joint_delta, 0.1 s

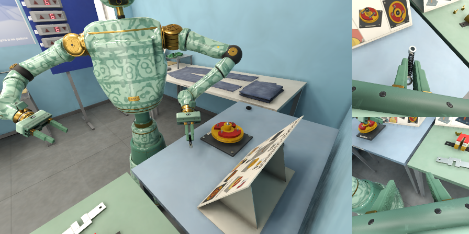R joints 11 73 -28 106 -72 59 -94, 387 -283 231, 21 80 -57, 97 -26 -1, 60. L joints 67 61 -124 126 1 -74 -50, 383 261 132, 77 -7 -64, -11 -99 -2, 11. Torso joints 448. Base. Camera 970 172 590, -86 5 -50, 9 99 -7

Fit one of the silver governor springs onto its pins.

R499500500499501501498500 L500499500500501498500489 B479536517
